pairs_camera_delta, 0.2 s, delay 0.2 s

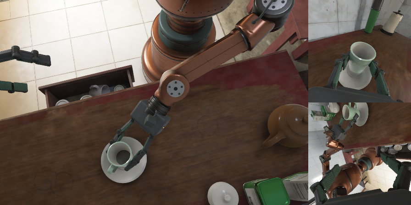R -301 -69 630, 68 7 73, -69 39 61, 138. L -98 161 731, -58 78 23, -76 -62 21, 63. Camera 1218, 0 -33 -95

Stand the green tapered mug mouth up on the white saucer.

R: position x=+0 y=+0 z=+0 | L: position x=+0 y=+2 z=+5 rotation rx=+0.0 ry=+0.0 rz=+0.0 grip=-9
